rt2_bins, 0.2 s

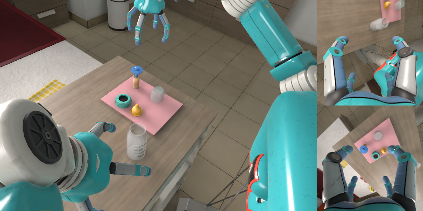R 552 -279 262, 0 0 -100, 10 100 0, 101, tips 0 -57 123, 57 0 123, 0 57 123, -57 0 123. L 454 170 267, -9 -46 -88, 28 -86 42, 122, tips 0 68 123, 68 0 123, 0 -68 123, -68 0 123. Base. Camera 354 313 611, 14 -67 -73, -94 -32 12

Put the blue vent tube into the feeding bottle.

0 134 125 118 128 129 124 66 128 129 128 125 128 128 128 125 128 131 128 128 128 117 110 106 136 139 11 128 127 128 128 128 128 128 128 128 128 128 128 128 128 128
